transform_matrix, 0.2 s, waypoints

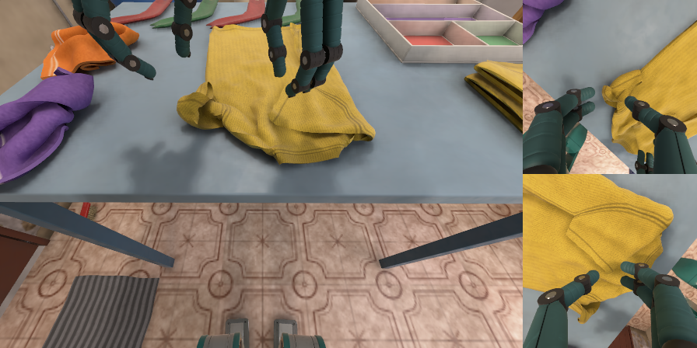R 426 -38 77, 0 0 -100, -88 -48 0, 29, tips 0 -24 145, 12 23 147, -12 23 147. L 434 124 100, 0 0 -100, 77 -64 0, 42, tips 0 30 146, 12 -29 147, -12 -29 147. Base. Head 0 56. Camera 179 0 209, 56 0 -83, 0 -100 0
right matrix: 0.483 -0.875 -0.002 0.426 -0.875 -0.483 0.000 -0.038 -0.001 0.002 -1.000 0.077; gripper: 0.029; thumb: 0.000 -0.024 0.145; index: 0.012 0.023 0.147; middle: -0.012 0.023 0.147
left matrix: 0.642 0.766 0.002 0.434 0.766 -0.642 -0.002 0.124 0.000 0.003 -1.000 0.100; gripper: 0.042; thumb: 0.000 0.030 0.146; index: 0.012 -0.029 0.147; middle: -0.012 -0.029 0.147
base: 0.000 0.000 0.000
head: -0.001 0.980

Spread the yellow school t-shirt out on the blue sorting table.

right matrix: 0.373 -0.928 -0.002 0.425 -0.928 -0.373 0.000 -0.039 -0.001 0.002 -1.000 0.075; gripper: 0.030
left matrix: 0.522 0.853 0.003 0.432 0.853 -0.522 -0.002 0.122 0.000 0.003 -1.000 0.097
